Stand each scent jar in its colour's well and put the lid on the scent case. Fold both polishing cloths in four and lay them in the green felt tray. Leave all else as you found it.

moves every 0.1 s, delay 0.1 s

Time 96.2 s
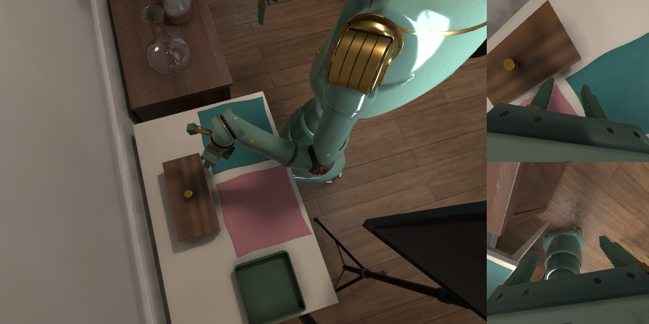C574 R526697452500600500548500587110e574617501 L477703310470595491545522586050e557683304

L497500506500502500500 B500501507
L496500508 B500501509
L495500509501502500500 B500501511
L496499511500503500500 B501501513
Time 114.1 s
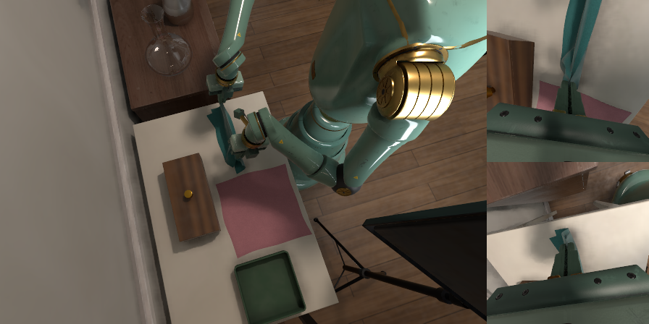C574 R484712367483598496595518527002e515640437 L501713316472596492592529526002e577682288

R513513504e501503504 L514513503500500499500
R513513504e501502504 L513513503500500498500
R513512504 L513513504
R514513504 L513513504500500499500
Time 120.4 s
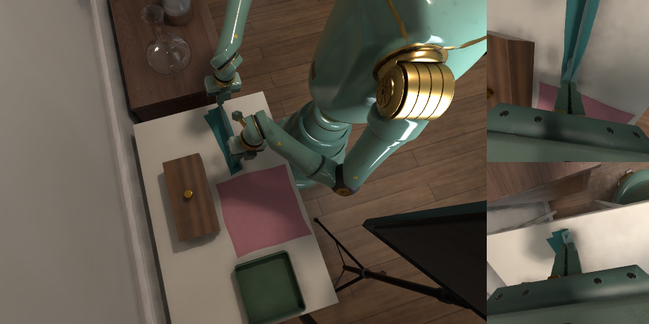C574 R483714367484599495595517527002e513637435 L499714315473596492592528526002e577683288

R514514505 L515514504501500498500
R515514505 L515514504501500498500
R515514505 L515515503500500498500
R514514505 L516515503500500497500
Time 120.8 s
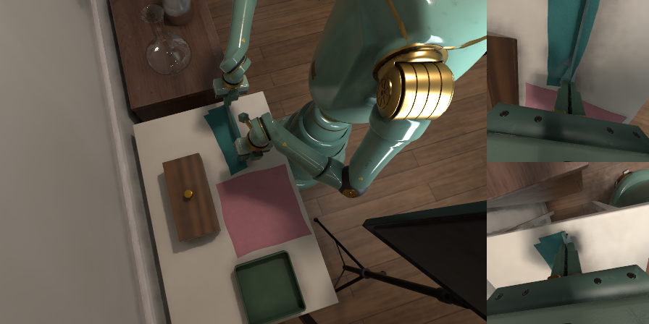C574 R489720369484599495595517527002e515641437 L505720317475597494593526526002e582682287

R514514505 L515514504501500497500
R514512504501500499500 L514512503501500497500
R512509504501500498500 L513509503501500496500
R509506503501500498500 L511507502501500496500
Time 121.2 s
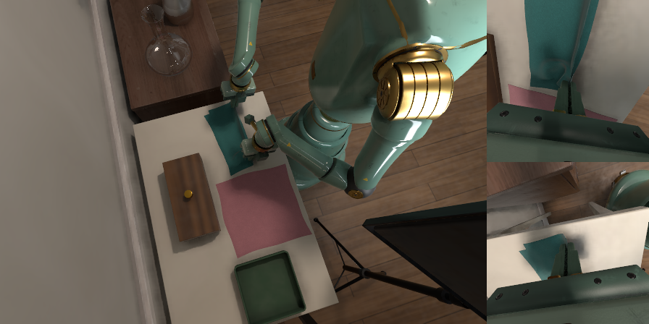C574 R495725370484599496595516527002e516644438 L511726318479598495594521527002e585682286

R507505503 L508505502500500497500
R504503502500500499500 L504503501500500498500
hold
R501500501
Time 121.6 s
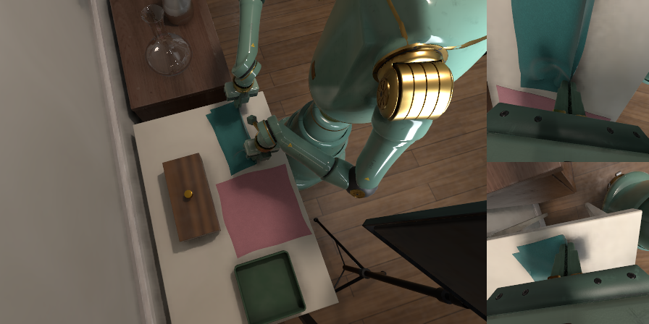C574 R497727371486599496595514527002e517644439 L513727319483598496595518527002e586682287

hold
R501500501501500500514 L502500500500500500514
R502500502501500500508 L503500500500500500507
R504499501500500500509 L505500501500500500519
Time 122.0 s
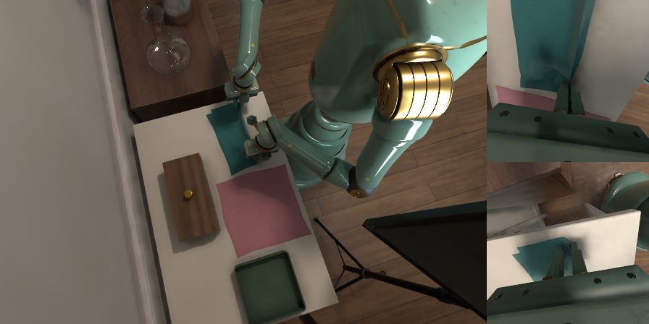C574 R497727371487599497595514527016e517644439 L514727319483598496595518527009e586682287

R505498501 L506498502
R505496502500500500520 L506496502500500500508
R505492501 L505492502
R504487501500500500506 L504487501500500500506
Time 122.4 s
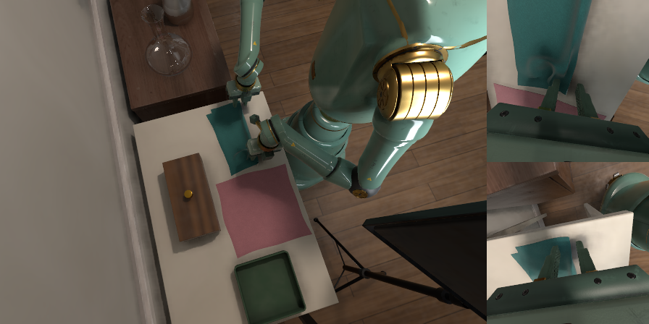C574 R499725372487599496595514527030e516643440 L516726320483598496595518527030e588682287

R503481500 L501481500
R501477500 L498478499e496505513
R500485500 L497485499e496504511
hold
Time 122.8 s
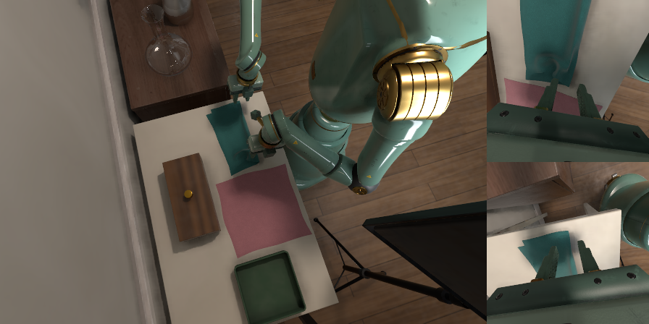C574 R500718372486599496595514527036e514639442 L516718319483598496595518527036e587684290

R500499500
hold
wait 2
L501500501
hold
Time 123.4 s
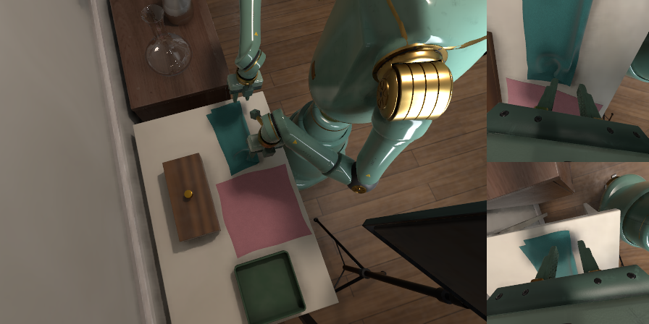C574 R500717372487599496595514527036e514638442 L516718319483598496595518527036e587684291

hold
hold
R500499502500500500504 L498500502500496499504
R500498506 L495500505501492499500
R499497509500500499500 L493500508502488499500
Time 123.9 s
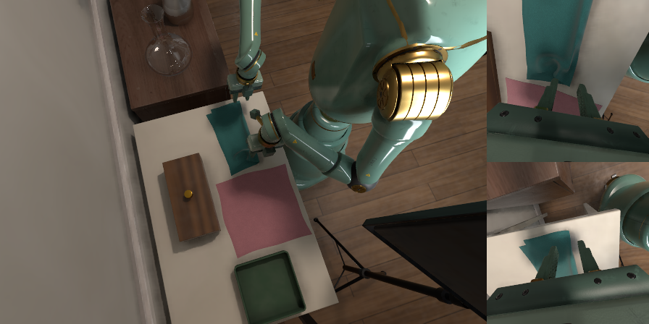C574 R500717372487599496595514527040e514638443 L515718320484599495594517531040e586685294

R499496511 L491500509503485499500
R499496512 L490500509503484498500
R500497512501500499505 L490500509502484498505
R499497512 L491500509502484499500
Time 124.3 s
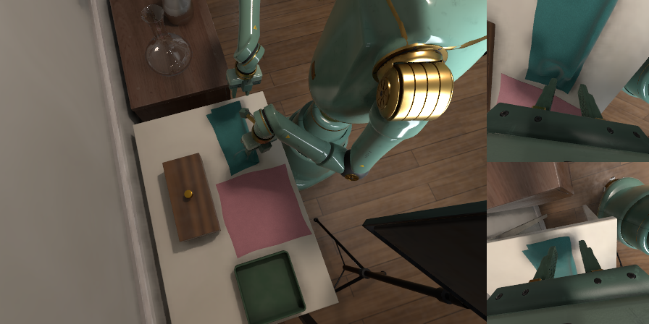C574 R499716377487599496595513527045e514636448 L511718324487599496585513551045e582687305

R499496511500500499500 L491500509503484499500
R499496512 L490500509503484499500
R499496512500500499505 L490500509502484498503
R499497512 L491500509502484498500
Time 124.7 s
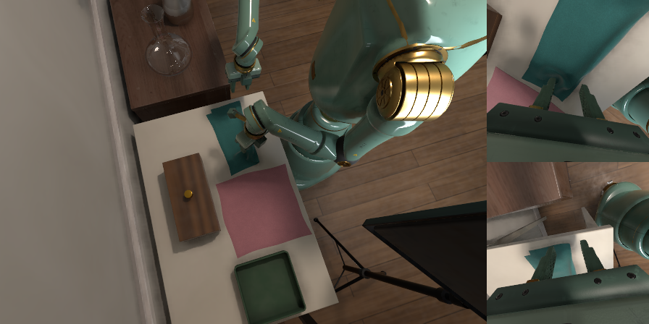C574 R499714383489599497595512527050e515635452 L507719328490599497570509571048e578687316

R500497512501500499500 L492500509502484499500
R500497512 L493501508501484499500e492499509
R500497512 L494501507501484499500e491499502
R500498512500500499500 L494501507501484499500e490499501
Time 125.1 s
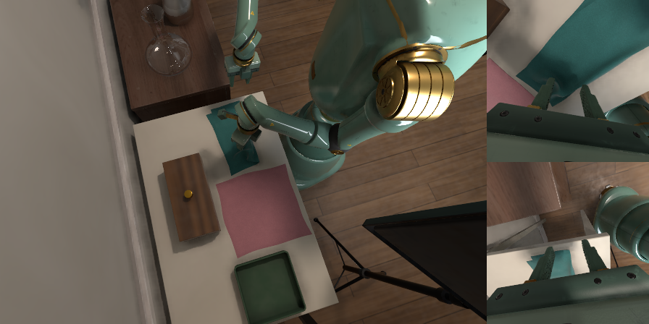C574 R499713388490599497596510528050e515633457 L503719332494600498551505586048e574687321

R500498512 L494501508501484499504e490499502
R500498512 L493500508501484499500e490498502
R500498512 L493500508502484499500e490498502
R500498512501501499500 L493501507502484499500e490498501
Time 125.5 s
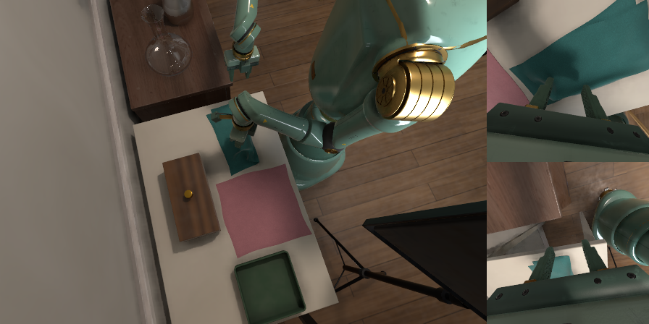C574 R498712393491600497596510528050e517632462 L500719335496600498528503596052e569686322

R500498512 L494501507501484499500e491498502
R500498512500500499500 L494501508501484499500e492498506
R501499513 L494501508501484499503e492498506
R500498513 L494501507501484499500e491498501
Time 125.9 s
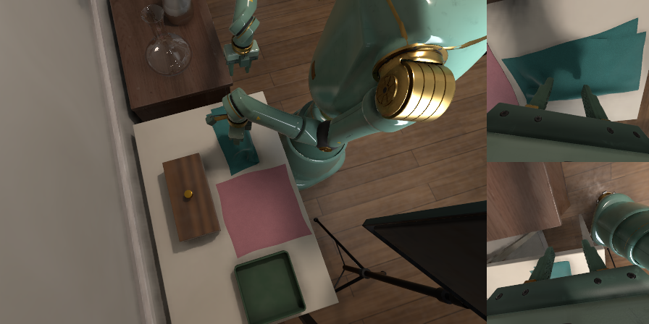C574 R498712398492600498596508527050e518631466 L497720338498600499504501600052e566685324

R500498512501500499500 L494502506501485499496e491498498
R500498510 L496506504501486499500e495499498
R500498509 L498508502501488500500
R500499508 L500508500500490501500
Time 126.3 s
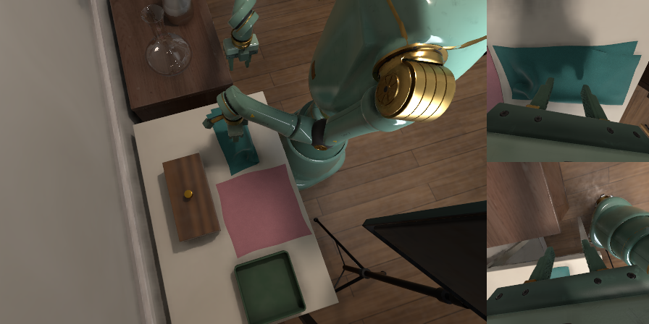C574 R498711403493600498596507527050e520629470 L495722341500600500481500598050e563684323

R501499506 L501506500500493500500
L501503500500496500500
hold
R500500500 L500500500
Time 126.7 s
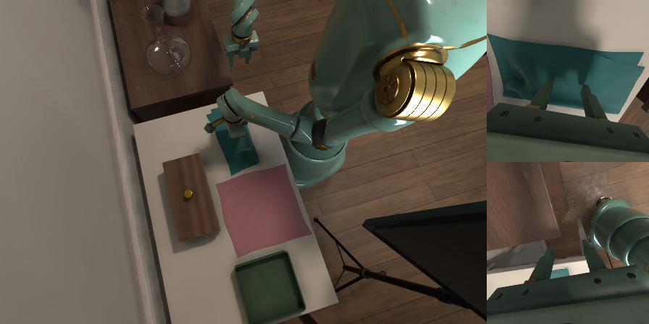C574 R498711405493600498596507527050e520629471 L495725341500600500472500596050e564685323

hold
L500500500
L500504499
L500508499
L500509500
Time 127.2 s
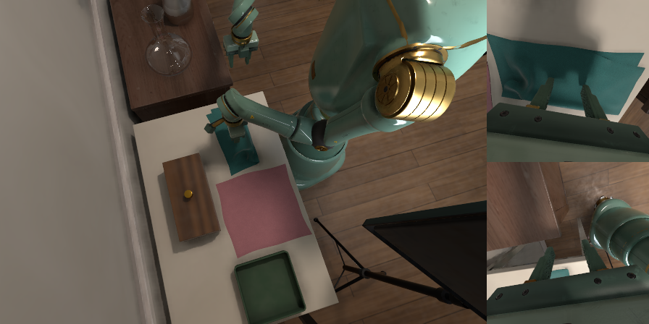C574 R498711406493600498596507527050e520629471 L495726341500600500472500596050e564685322

L500508500
L500507500
L500505500
L500503500
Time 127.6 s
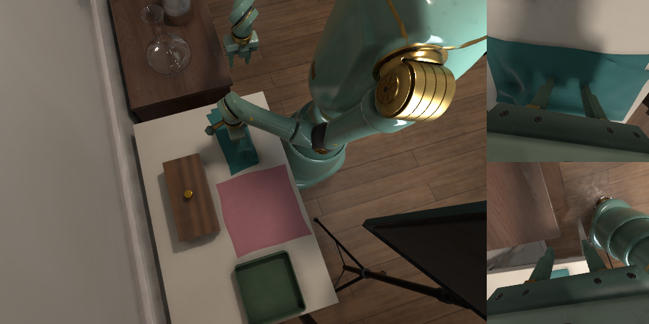C574 R498711405493600498596507527050e520629471 L495729341500600500473500596050e563685320

hold
hold
L500502500500500500493
hold
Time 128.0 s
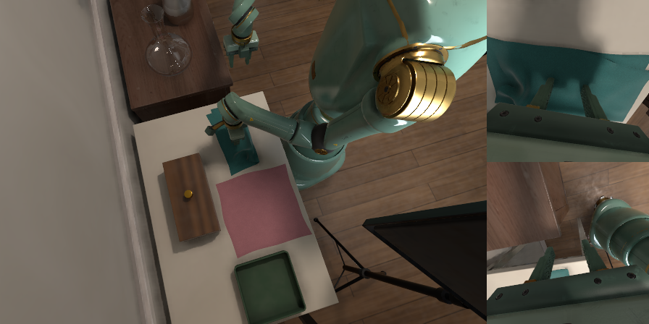C574 R498711405493600498596507527050e520629471 L495729341500600500473500596046e563685320

hold
hold
L501502499500500500493
hold
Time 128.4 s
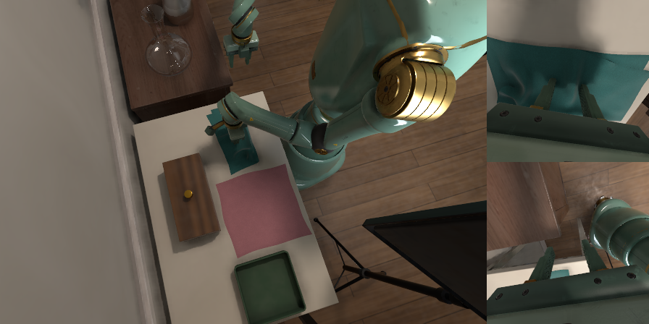C574 R498711405493600498596507527050e520629471 L495729341500600500473500596037e563685320

hold
L501502500500500500493
hold
L501502500500500500492
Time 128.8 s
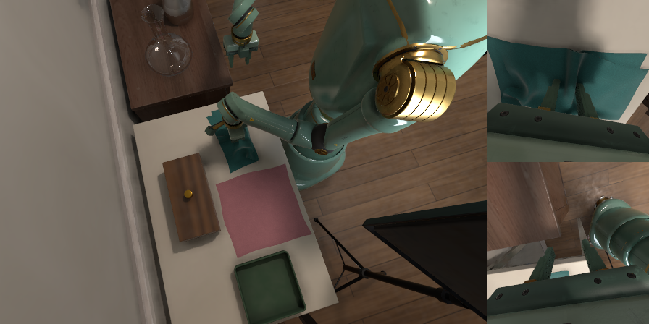C574 R498711405493600498596507527050e520629471 L495729341499600500473500596030e564685320

hold
L501502499500500499493
hold
hold
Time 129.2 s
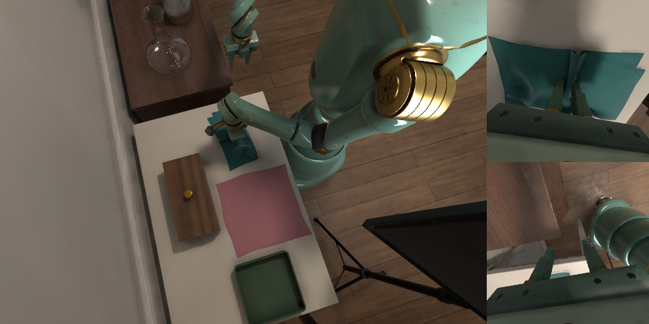C574 R498711406493600498596507527050e520629471 L495729341500600500473500596016e563685320

L501502500500500500493
hold
hold
L501502499500500500496
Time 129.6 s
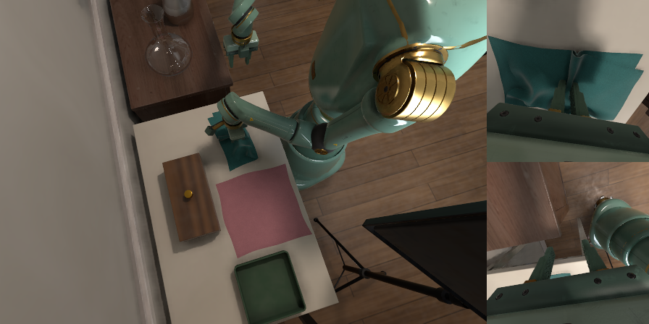C574 R498711405493600498596507527050e520629471 L495729341500600500472500596011e563685320

L501502499500500500496
hold
L501502499500500500495
L501502499500500500495
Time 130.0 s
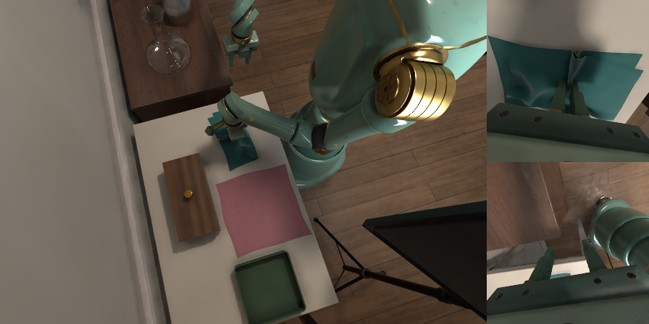C574 R498711406493600498596507527050e520629471 L495729341499600501472499596009e564685320

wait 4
R500498500 L501501499
R500493500e502496500 L501496499e499494498
R500486499e503488500 L500488499e499486497
R500481500e502479499 L500481500e499480499
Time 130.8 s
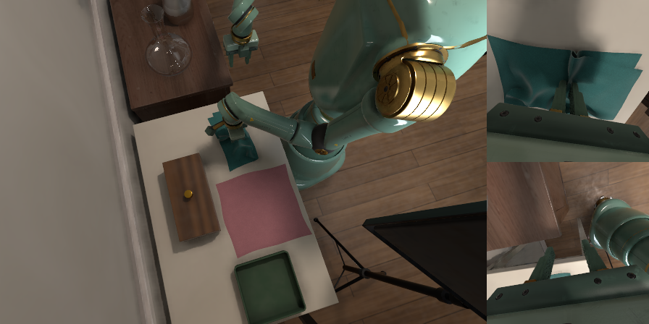C574 R498709405493600498596507527050e521626471 L495728341500600500472499596008e564682319

R501476500e502475499 L501476500e500478502
R500473500e502473500 L501473500e500478503
R500476500e502476499 L500476500e500478501
R501480500e502478499 L500479500e500478500
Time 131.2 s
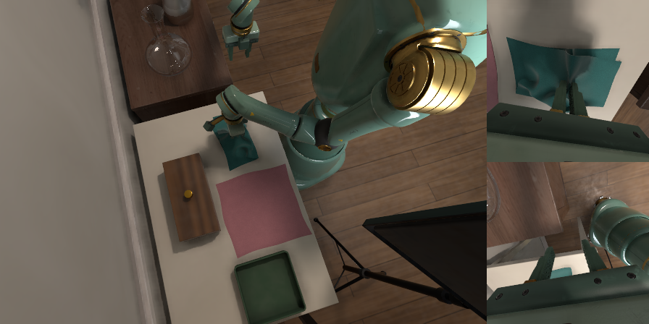C574 R498698405493600498596507527050e522615471 L495717341499600501473499596008e564673320

R501480500e502478499 L500480500e500478499
R500480500e502478499 L500479500e500478499
R500480499e502478499 L500479500e500478499
R501478499e501478499 L501479500e500478500
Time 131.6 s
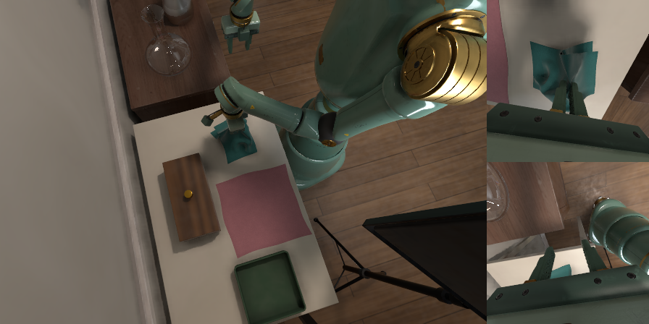C574 R498689405493600498596507527050e522606470 L495708341499600500472499596007e563663320

R501479500e502478499 L501480500e500479499
R500480501e501478499 L501480500e500479499
R500480500e501479499 L500480499e500479500
R500479500e501478499 L500479500e500479500
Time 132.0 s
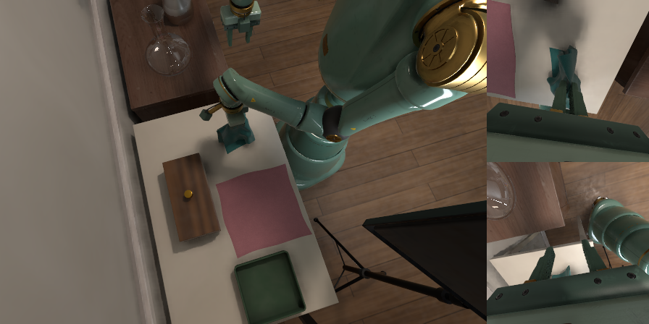C574 R498680405493600498596507527050e523596470 L495699341500600500472499596007e564654320

R501482500e501479499 L500481500e499479499
R500487500e501483498 L501486500e499480496
R500494500e501491498 Le500488497
R500498500
